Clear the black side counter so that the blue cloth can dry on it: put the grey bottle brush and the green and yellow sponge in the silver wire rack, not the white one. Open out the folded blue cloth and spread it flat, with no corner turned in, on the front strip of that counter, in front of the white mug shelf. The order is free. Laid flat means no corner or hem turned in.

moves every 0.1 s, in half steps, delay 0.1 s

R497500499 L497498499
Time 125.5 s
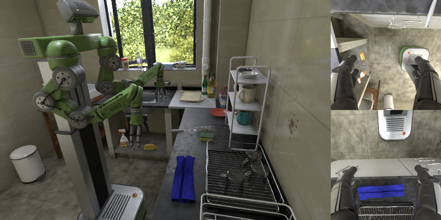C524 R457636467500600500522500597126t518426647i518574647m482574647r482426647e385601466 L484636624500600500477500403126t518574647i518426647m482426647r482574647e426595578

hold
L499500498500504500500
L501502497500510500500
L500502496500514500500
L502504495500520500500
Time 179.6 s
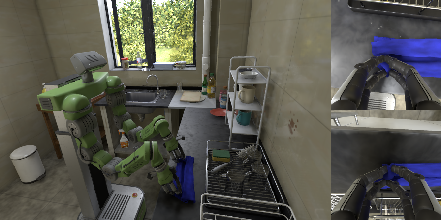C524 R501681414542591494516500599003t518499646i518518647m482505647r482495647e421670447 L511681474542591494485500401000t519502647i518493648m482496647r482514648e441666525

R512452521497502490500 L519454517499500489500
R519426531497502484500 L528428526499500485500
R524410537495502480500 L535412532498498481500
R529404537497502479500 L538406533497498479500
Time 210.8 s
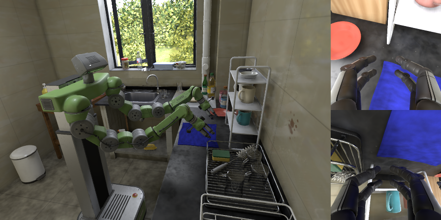C524 R561661511571570508488500599023t519479646i518519647m482519646r482481646e451651487 L584663582559581501501500400043t519530646i518470647m482471647r482530647e477643572

R408454455 L416454518499492503500
R405456455 L413456517499492503500
R406456456501500502500r500499500 L413458517501492502500
R411458458 L419460517501492502500
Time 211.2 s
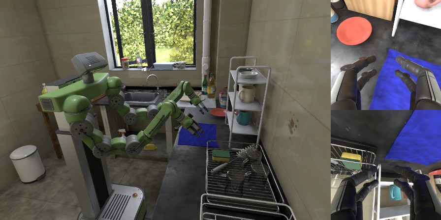C524 R541651502571570509488500599037t519474646i518526647m482526647r482474647e442658482 L565653586559580504507500400043t519530646i518470647m482471647r482530647e468648573

R418460459 L429464514499492503500
R436470468 L447474510499494503500
R457480480 L463482507
R480490490 L482490504501498502500
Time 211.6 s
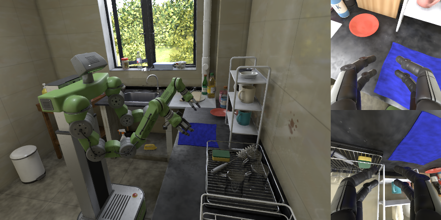C524 R525644495571570509488500599037t519473646i518527647m482527647r482473647e434660478 L552647589559581506512499401043t519530646i518470647m482471647r482530647e461649574

hold
hold
hold
L496498497
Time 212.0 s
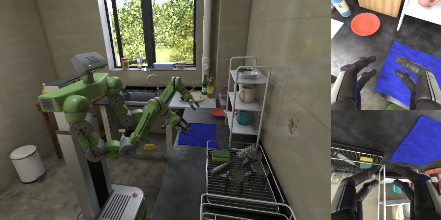C524 R524643494570571509488500599037t519473646i518527647m482527647r482473647e434660478 L551646590558581507512500401043t519530646i518470647m482471647r482530647e460648574

hold
R496500495
R495500494 L497498499
hold
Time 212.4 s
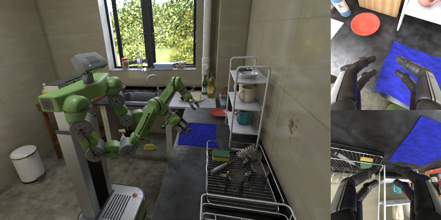C524 R524644494570571509488500599037t519473646i518527647m482527647r482473647e433660478 L551646590558581507512500401043t519530646i518470647m482471647r482530647e460648574

hold
hold
hold
hold
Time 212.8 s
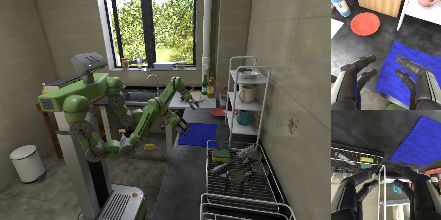C524 R523643494570571509488500599037t519473646i518527647m482527647r482473647e433660478 L551646590558581507512500401043t519530646i518470647m482471647r482530647e460648574

hold
hold
hold
hold
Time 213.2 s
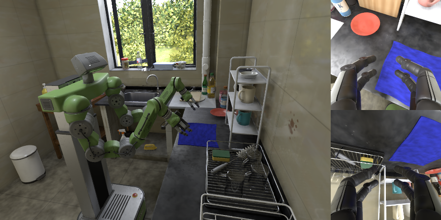C524 R523643494570571509488500599037t519473646i518527647m482527647r482473647e433660478 L551646590558581507512500401043t519530646i518470647m482471647r482530647e460648574

hold
hold
hold
hold
